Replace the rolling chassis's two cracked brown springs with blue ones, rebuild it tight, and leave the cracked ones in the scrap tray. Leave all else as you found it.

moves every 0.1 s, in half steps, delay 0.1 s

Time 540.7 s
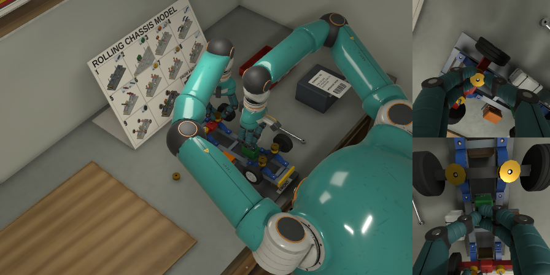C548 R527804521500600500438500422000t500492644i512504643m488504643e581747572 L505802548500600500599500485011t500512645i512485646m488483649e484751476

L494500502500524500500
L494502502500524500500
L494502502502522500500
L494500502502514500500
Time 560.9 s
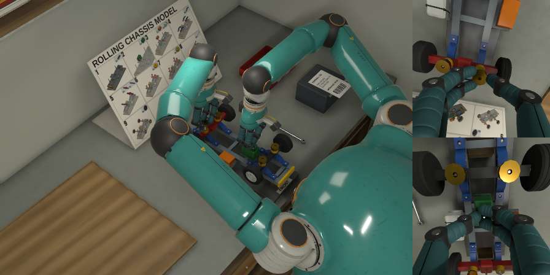C548 R527804521500600500438500422000t500491644i512504643m488504643e581747572 L494798535500600500451500413012t500515645i512485647m488486646e477735463

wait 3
L500504502
hold
L498506500
hold
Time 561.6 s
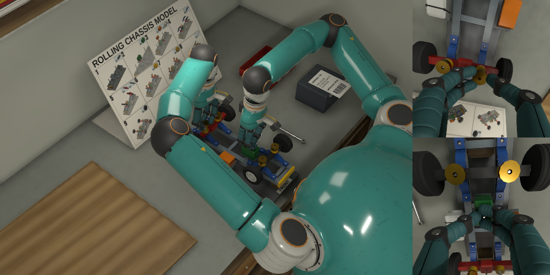C548 R527804521500600500438500422000t500491644i512504643m488504643e581747572 L494799535500600500451500413012t500515645i512485647m488486646e477735463

L498504500
L498506500
L498506500
L498506500
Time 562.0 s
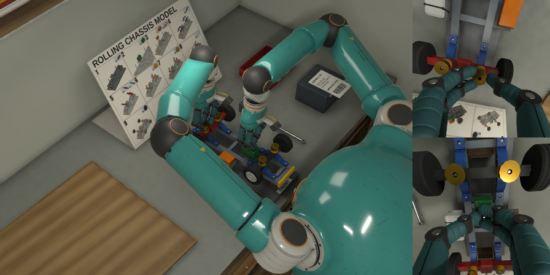C548 R527804521500600500438500422000t500491644i512504643m488504643e581747572 L494800535500600500451500413012t500515645i512485647m488486646e477735463

hold
L498504500
L498504500
hold
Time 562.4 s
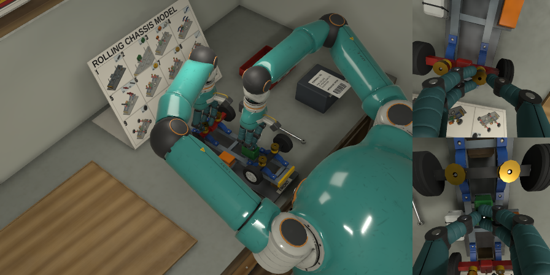C548 R527804521500600500438500422000t500491644i512504643m488504643e581747572 L494800535500600500451500413012t500515645i512485647m488486646e476736463

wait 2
L498502500
L498504500
L498506498
hold
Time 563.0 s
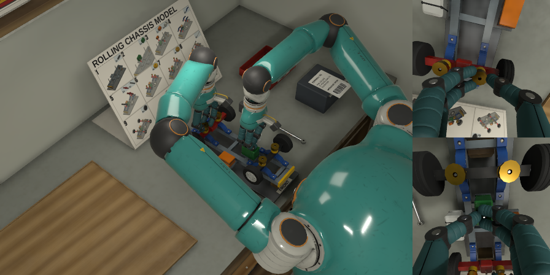C548 R527804521500600500438500422000t500491644i512504643m488504643e581747572 L494801535500600500451500413012t500515645i512485647m488486646e476736463

hold
L498502500500518500500t500484493i500515494m500512496
L498504500500540500500t500479490i500519492m500515494
L498504500500564500500m500516493
